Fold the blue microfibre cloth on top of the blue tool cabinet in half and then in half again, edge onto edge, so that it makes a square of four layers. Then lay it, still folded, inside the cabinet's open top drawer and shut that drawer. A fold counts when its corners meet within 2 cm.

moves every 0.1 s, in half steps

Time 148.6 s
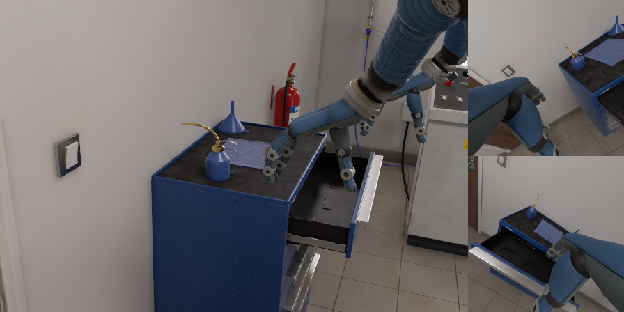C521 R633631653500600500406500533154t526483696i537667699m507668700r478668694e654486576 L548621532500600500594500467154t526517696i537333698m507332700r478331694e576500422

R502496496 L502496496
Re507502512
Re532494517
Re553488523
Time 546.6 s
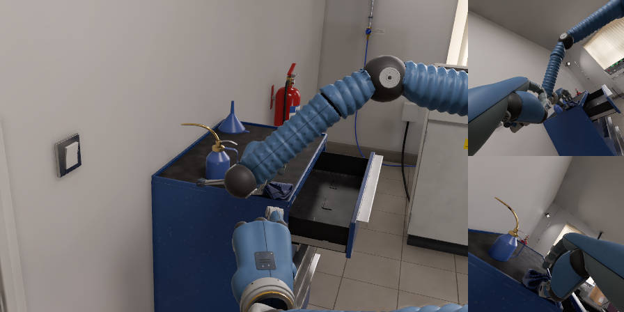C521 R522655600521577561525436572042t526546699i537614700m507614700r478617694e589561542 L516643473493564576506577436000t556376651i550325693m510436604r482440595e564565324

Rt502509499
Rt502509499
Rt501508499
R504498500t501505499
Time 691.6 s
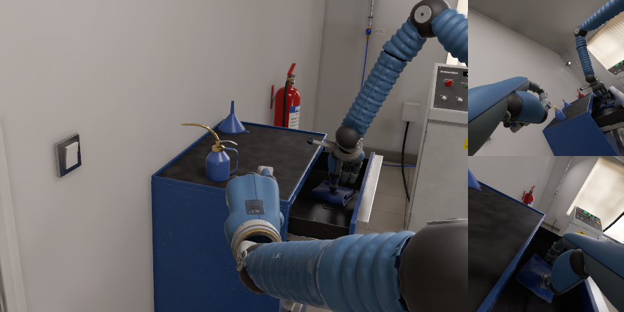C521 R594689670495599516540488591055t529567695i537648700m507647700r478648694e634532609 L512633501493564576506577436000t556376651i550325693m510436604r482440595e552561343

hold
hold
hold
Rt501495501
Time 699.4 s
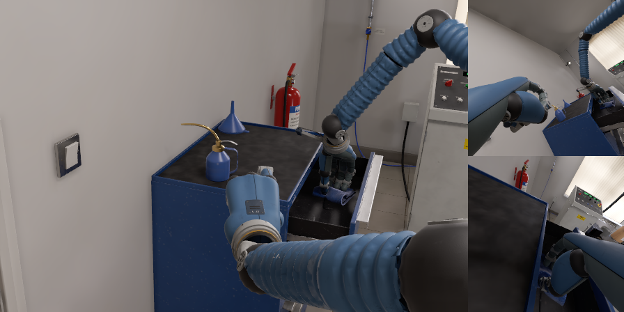C521 R589695677491600500554505584038t528560697i537624699m507624699r478625694e641540618 L512633501493564576506577436000t556376651i550325693m510436604r482440595e552561343

Rt501506499
hold
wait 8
R502498496503500499500
R501500494508500497500
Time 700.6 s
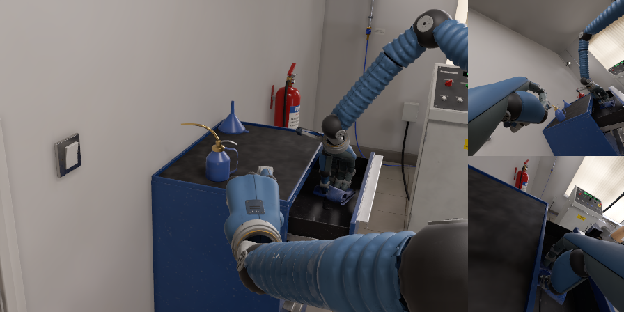C521 R589695677491600500554504584034t529565696i537624699m507624699r478625694e641540618 L512633501493564576506577436000t556376651i550325693m510436604r482440595e552561343

R501504494513502495500
R499506493514502493500
R501506494513500495500
R501504494511500496500
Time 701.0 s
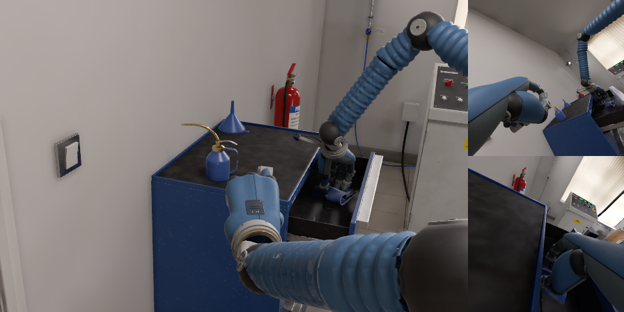C521 R588696677494600508554496584033t529565696i537624699m507624699r478625694e634542614 L512633501493564576506577436000t556376651i550325693m510436604r482440595e552561343

hold
hold
hold
Ri500506500m500505500r500505500
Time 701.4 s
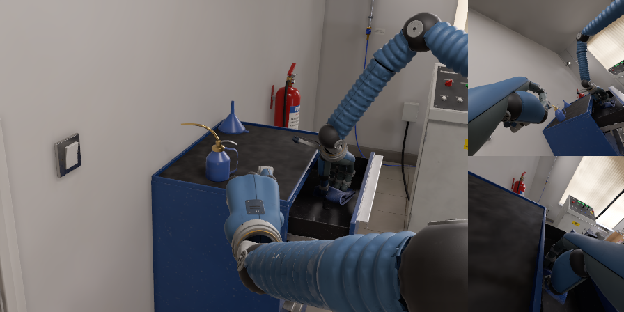C521 R588696677495599511554493584033t529565696i537624699m507624699r478625694e632542612 L512633501493564576506577436000t556376651i550325693m510436604r482440595e552561343

hold
Ri500506500m500505500r500505500
Ri500506500m500505500r500505500
Rm500505500r500505500
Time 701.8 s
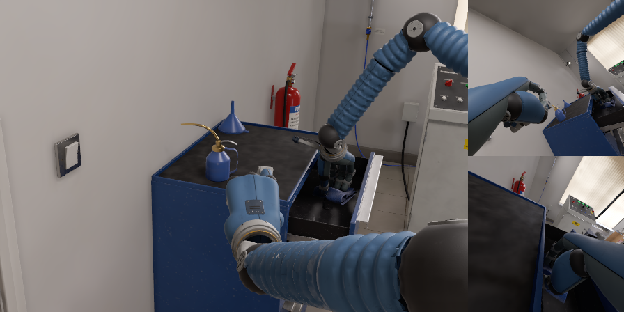C521 R588696676495599511554493584040t529566696i537632699m507631699r478631694e632542612 L512633501493564576506577436000t556376651i550325693m510436604r482440595e552561343

Ri500504500m500505500r500505500
Rm500504500r500504500
hold
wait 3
R503500499501498498500
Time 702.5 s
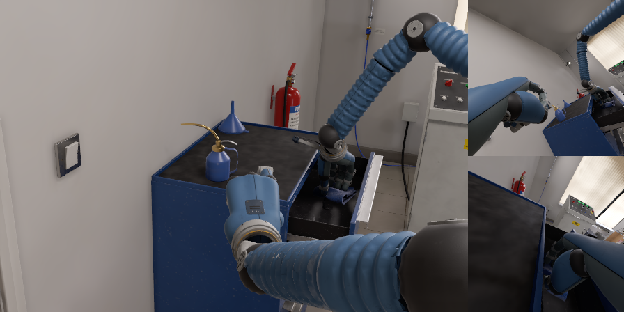C521 R588696677495599511554493584044t529566696i537635699m507635699r478636694e632542612 L512633501493564576506577436000t556376651i550325693m510436604r482440595e552561343

R503502499
hold
hold
hold
Ri500506500m500506501r500506500
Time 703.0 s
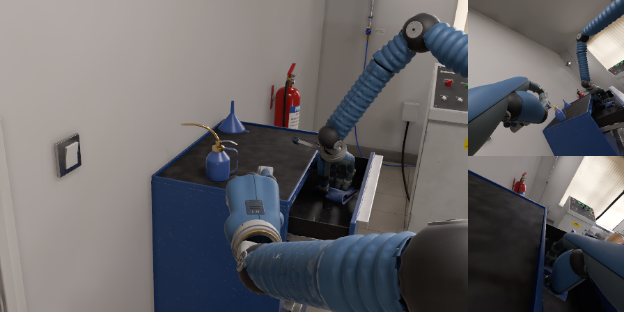C521 R588697677496599511554493584044t529566696i537635699m507635699r478636694e631543612 L512633501493564576506577436000t556376651i550325693m510436604r482440595e552561343

hold
Ri500506499m500506500r500506500
R504500497i500504500m500506500r500506500
Rm500506500r500506500
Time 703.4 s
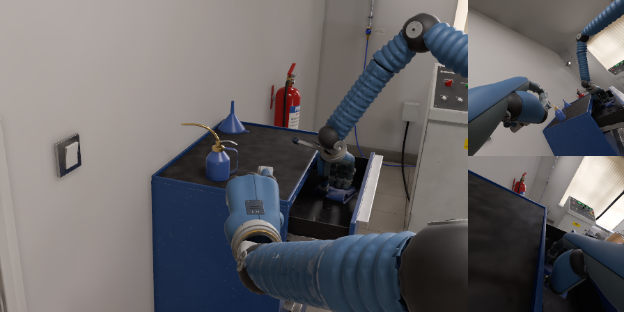C521 R588697677496599511554493584051t529566696i537643699m507643699r478645694e631543612 L512633501493564576506577436000t556376651i550325693m510436604r482440595e552561343

Rm500506500r500505500
Ri500502500
Rt500499500
hold
Rt500499500
Rt501500500i500501500
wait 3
Ri500501500
hold
Rt500499500
R502502496
